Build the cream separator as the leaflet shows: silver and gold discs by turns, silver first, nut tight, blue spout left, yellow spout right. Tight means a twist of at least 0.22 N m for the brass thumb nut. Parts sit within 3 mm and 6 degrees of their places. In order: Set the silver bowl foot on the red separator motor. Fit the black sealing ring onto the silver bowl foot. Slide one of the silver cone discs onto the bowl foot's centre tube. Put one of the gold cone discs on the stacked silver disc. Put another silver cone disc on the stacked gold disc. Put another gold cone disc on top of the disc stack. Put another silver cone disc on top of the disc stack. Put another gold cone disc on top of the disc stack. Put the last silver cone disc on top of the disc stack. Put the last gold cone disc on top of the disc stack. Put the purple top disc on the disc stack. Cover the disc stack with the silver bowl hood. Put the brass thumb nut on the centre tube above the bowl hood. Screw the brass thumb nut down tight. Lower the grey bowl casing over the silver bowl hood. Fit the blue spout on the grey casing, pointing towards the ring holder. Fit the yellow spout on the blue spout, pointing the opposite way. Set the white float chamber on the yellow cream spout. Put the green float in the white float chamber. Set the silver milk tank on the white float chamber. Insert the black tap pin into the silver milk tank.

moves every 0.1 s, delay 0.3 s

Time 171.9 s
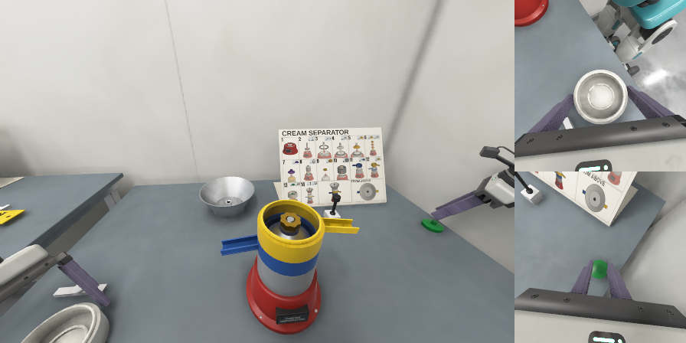C527 R645593357475589538584500555034e628535264 L417602282543589487470500405128e362543220

hold
hold
hold
hold
hold
L501498500
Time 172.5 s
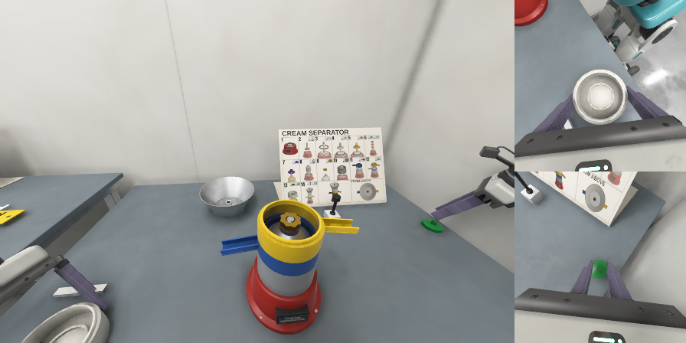C527 R645593357475589538584500555034e628535264 L417602282543589487470500405116e362543220

L504489501500499500490
L509478502500497500500
L520469505500495500500
L530464509500493500500
L537462511500491499500
Re500501500 L539462511500490499500e503488526
L540463511500490499500e505483528
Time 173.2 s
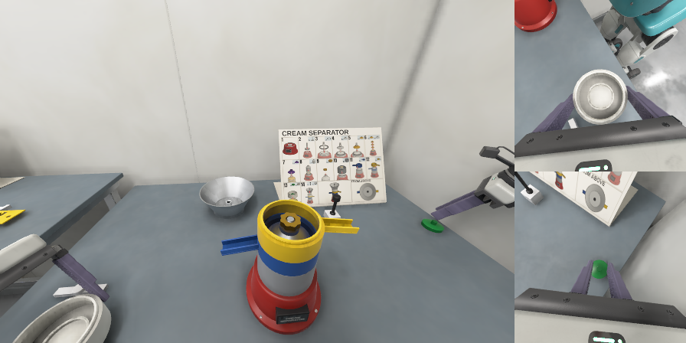C527 R645593357475589538584500555034e628535264 L423592284543589489476500403116e363542225

L541463511500490499500e507484532
L541463511500490499500e510482534
L540463511500490499500
L540462511500490499500
L541463512500490499500
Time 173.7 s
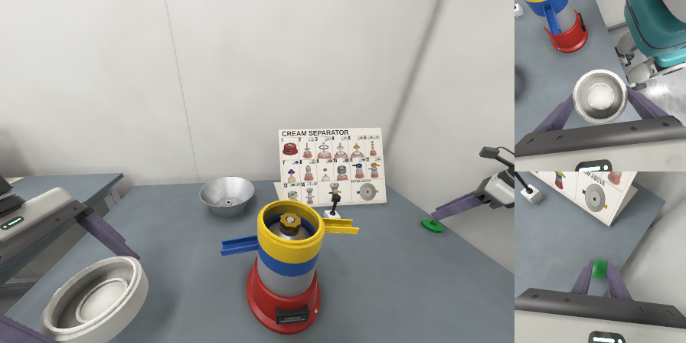C527 R645594357475589538584500555034e628535264 L445572290545589497494500400116e366533242

L542465512500490499500
L543467512501489499500e526469528
L545471513501488499500e530468526
L548477514500488500500e534468525
L550484515500488499500
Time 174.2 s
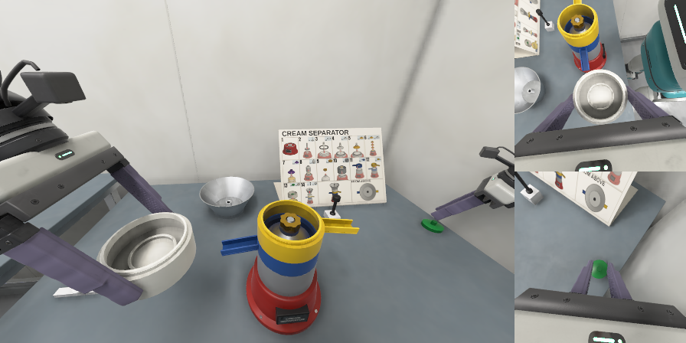C527 R645594357475589538584500555034e628535264 L467552296544589506514499401116e378518260

L552489515501487499500
L552495515501486499500
L551499515501487499500
L546501514501488499500e542480512
L539503512501490499500e537484508
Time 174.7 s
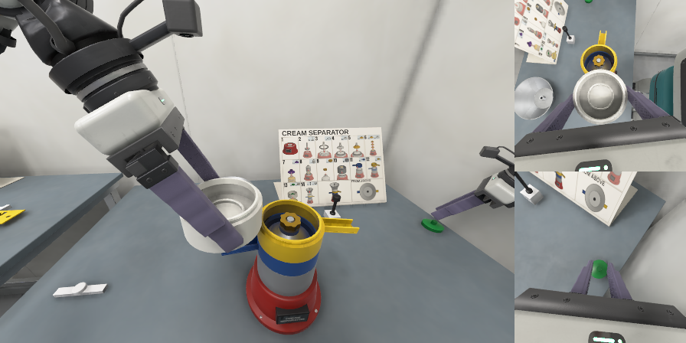C527 R645593357475589538584500555034e628535264 L494542304542590516537500407116e400502273

L527506508501493499500
L516508505501496499500
L506504503
L501501501500499500500
hold
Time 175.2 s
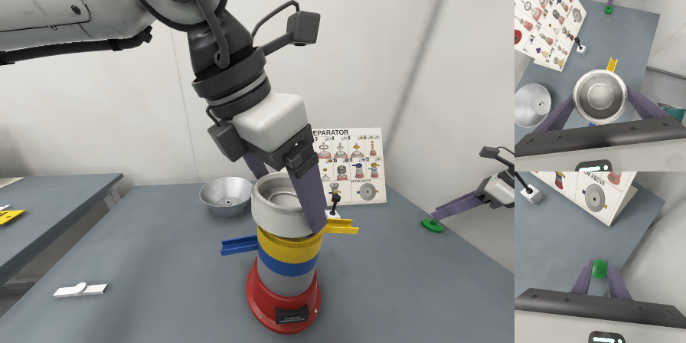C527 R645594357475589538584500555034e628535264 L515544309538589524553500415116e417495278

hold
R500509500 L499506500
R500517500500501499500 L499512500
R501518500 L500512500
R501514499500500500500 L499509500
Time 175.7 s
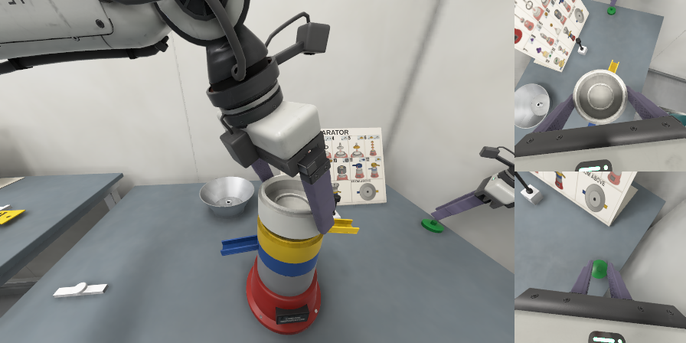C527 R645594357475589538584500555034e628536264 L516545310538589525554500416116e418496278

R500507499 L499505500
R500502500
hold
R500500500500500500466
hold
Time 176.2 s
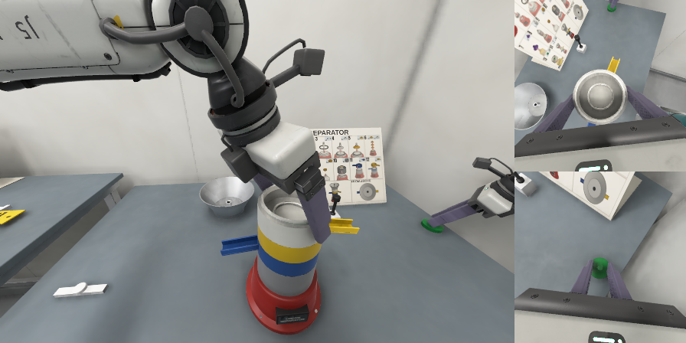C527 R645601357476589538584500554034e629538264 L516550310538589525554500416116e417497279

hold
hold
hold
hold
R500498500
R500491501
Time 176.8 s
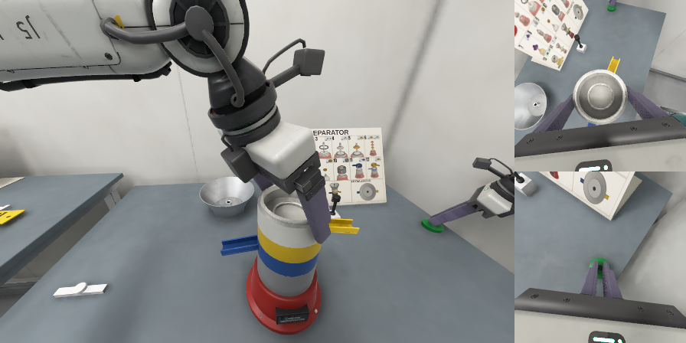C527 R645601357476589538584500554012e629538264 L516550310538589525554500416116e417497279

R500482501
R499479500
R500481500
R500489500
R500496500
hold
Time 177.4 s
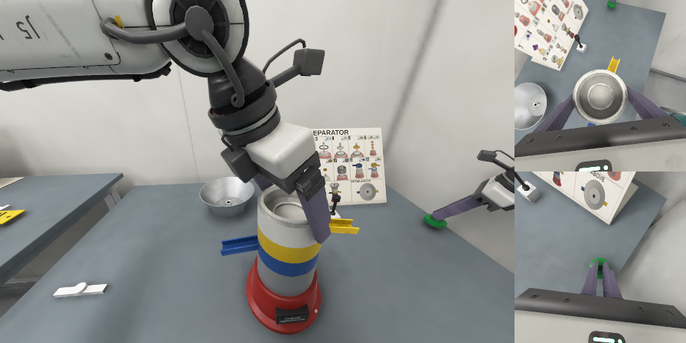C527 R645594357476589538584500554012e628535264 L516550310538589525554500416116e417497279

hold
L500500500
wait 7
R491493497 L500500500500500500512
R482486493500499500500
R473478490500497500500
R465473487500497501500
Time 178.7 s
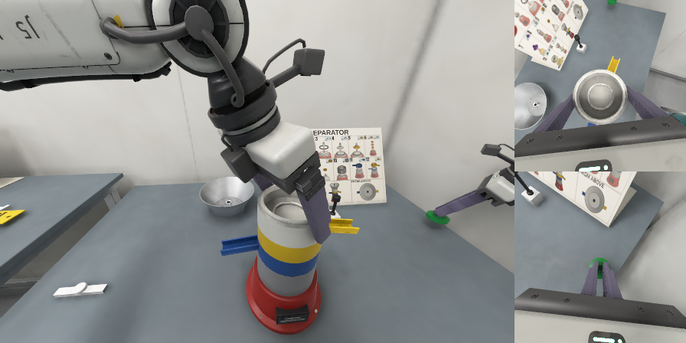C527 R644592357476589538584500554012e629535263 L516550310538589525554500416116e417497279

R461470485500497500500
R459469485500496500500 L499498499
R459469485499496501500 L495491497
R459469485499497501500 L489483493
R458468485500497501500 L479474489
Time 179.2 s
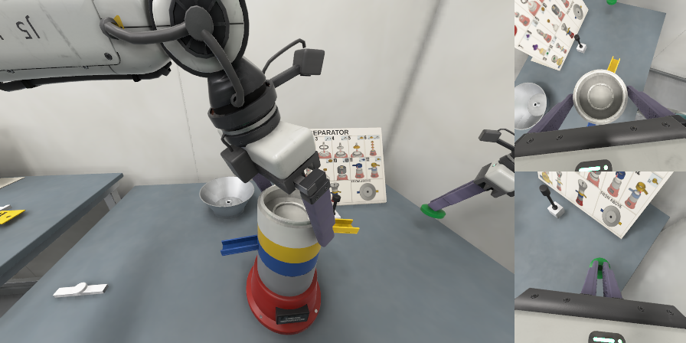C527 R627578351475589538582499558012e633533252 L516550310538589525554500416128e417497279

R459468485500496501500 L472470490
R459469485499496501500 L470477510501499499500
R459469485499496501500e496486504 L472487534501498498500
R458469486499496500500 L476494547501497498500
R459469485500497500500 L479498550501496498460
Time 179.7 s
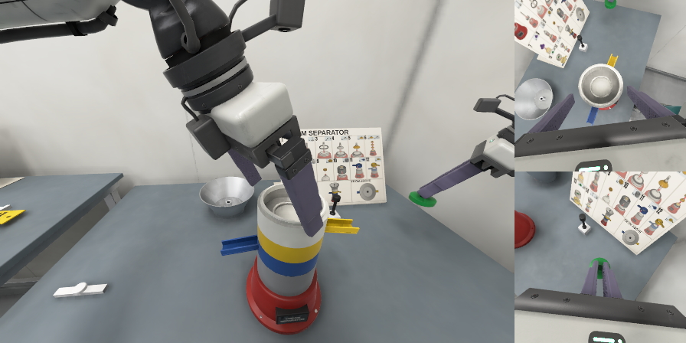C527 R604561343472589536578499563012e633530251 L506538306538589525555500416128e407496273

R459470485500497501500 L481499551502496498460e499509507
R459470485500496501500 L481500552502497498460e502508508
R457472484499496500500 L481504551502497499460
R455476484499496500500 L482508550502496498460
R453480484500496501500 L483514549502496498460
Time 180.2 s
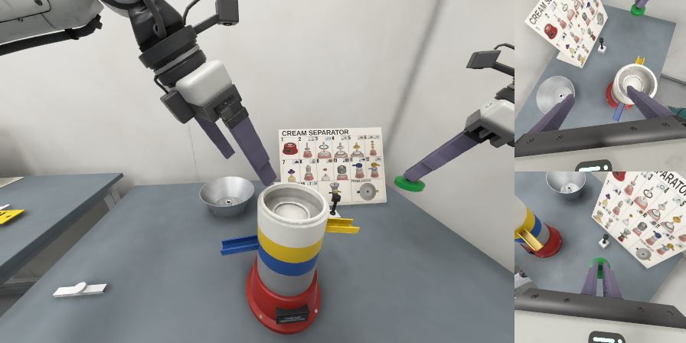C527 R582544334470589534574500567012e630521254 L494535332541587529559499419113e405502277

R452485482500496501500e488482509 L483521546502497498460
R451491482500496500500e487482509 L485529543503497499473
R450495482500496500500e486483510 L486534539503497499500
R450498482500496501500e485484511 L487538536502497498500
R450499482500496501500e483484511 L488540533
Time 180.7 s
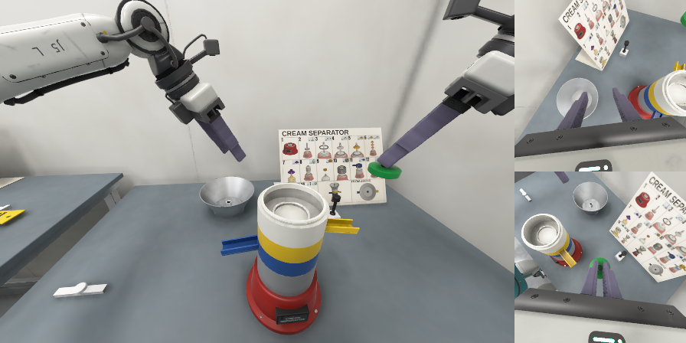C527 R556533325468589532569500572012e623511260 L484543358542585533564499423048e408511284

R450500482500496501500e480483512 L489542530502498499500
R452501482500496501500e479483513 L490543527502498499500
R457502484500496501500e480485512 L492540521502498499500
R464504487500497501500e482489510 L495535515
R475506491500498501500e487493507 L497527508
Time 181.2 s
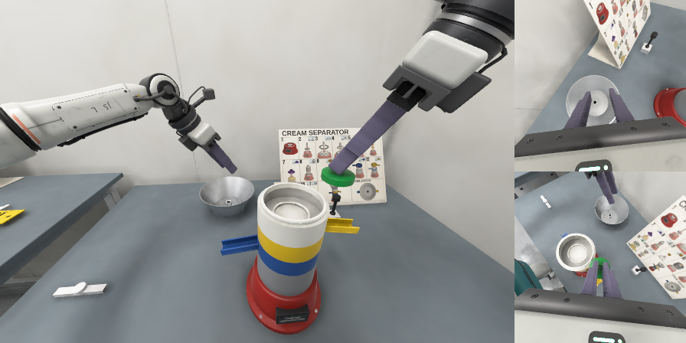C527 R532532316466589529564499576012e615503265 L478562375542583537566499425044e409521288

R485507494 L499518503
R494505497 L500509500
R499501499500499500500
L500500500
R500500500
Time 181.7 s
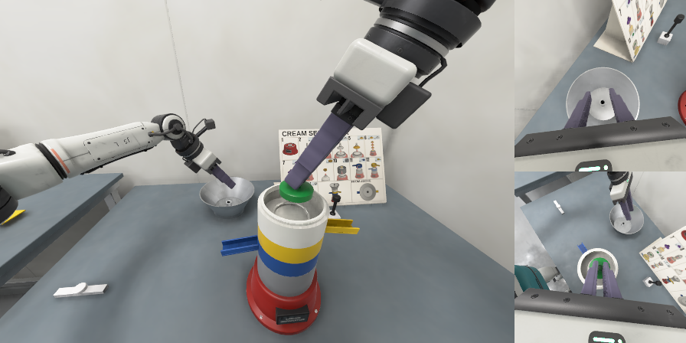C527 R514535310464589528561500579012e607498270 L475580382542582539567500426044e410530291

R500502501 L500501500
R500511501 L500509500
R500519501 L500519500
R500521501 L499529500
R500518500 L499533500
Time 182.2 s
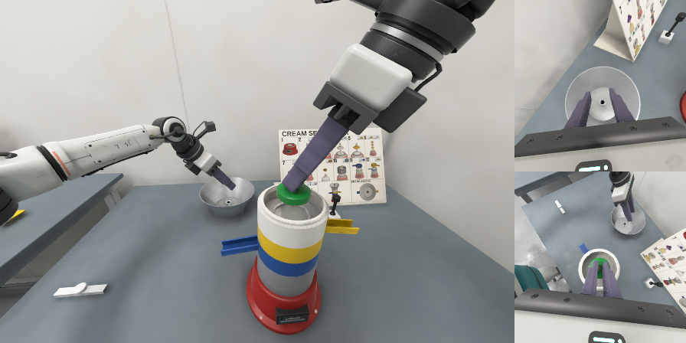C527 R514535310464589528560500580012e607498270 L475581382542582539568500426044e409530291

R500514500 L500530500
R500510500500500500514 L500524500
R500505500 L500518500
L500513500
L500507500
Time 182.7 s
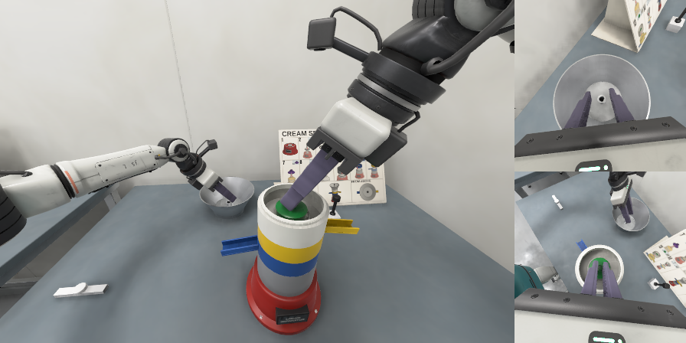C527 R514545310464589528560500580012e609502272 L475596382542582539568500426044e408538291

R500501500
hold
L500500500500499500466
hold
L500500500500500500500
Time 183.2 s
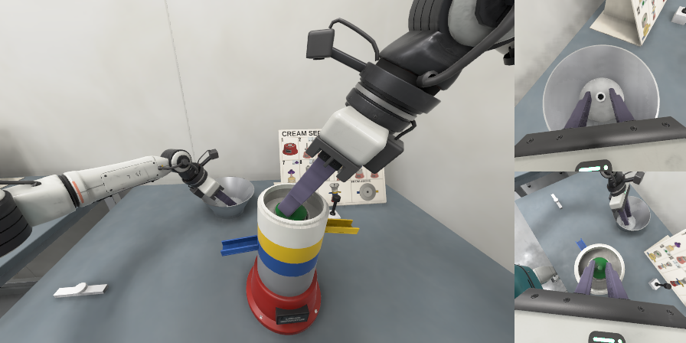C527 R514546310464589528560500580026e609502272 L475601382542582539568500426044e408540291

hold
hold
hold
R500498500
R502490502
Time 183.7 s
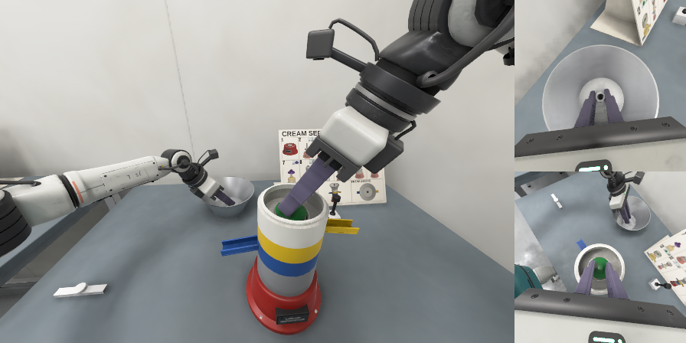C527 R514546310464589528560500580026e609502272 L475601382542582539568500427021e408540291

R505481506500500501500
R514479517501500502500
R524481528502500503500e511507493 L500498499
R531486534503500504500 L501488498
R533490537503501504520 L503475496
R534494539503501504500 L506460492
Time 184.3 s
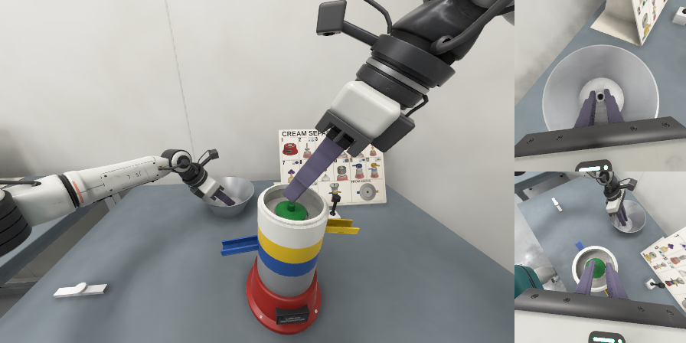C527 R518539315462588528560500580026e611503270 L475601382542582539568500427021e408540291

R534497539504500504500 L508452486e495472494
R534499538504500503500 L510448482e496470494
R534501538504500503500 L511448481e497473493
R533506538504501504500 L511448481e499474493
R532513537503501504500 L512448480e501475493
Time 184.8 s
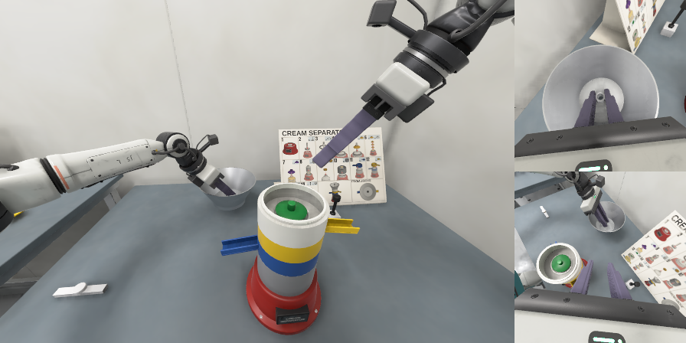C527 R537534336455583533560501580046e618512269 L478583377542582539568500427021e406528289

R530522533503501503500 L512448480e503474492
R526530529503500503500 L512449480
R521538524503500502500 L513450479
R517543520502501502500 L514452476
R514546516 L517457470
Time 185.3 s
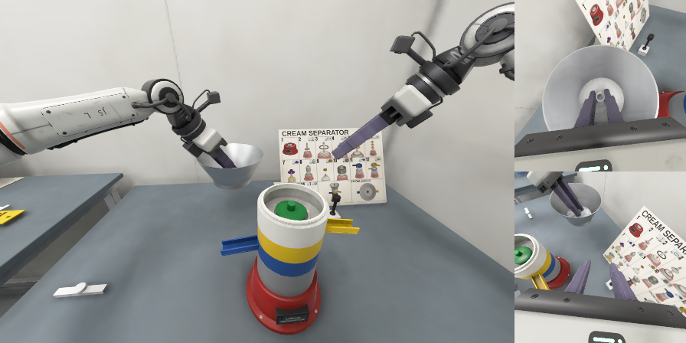C527 R554542355450578537560500580046e621521270 L484556367542582539568500427021e407514285

R512545513501500501500e506516496 L521464464
R509541510502500502500e505513497 L524475459
R508534508 L526484455
R505525505 L526492453
R502517503 L527497453e502484489
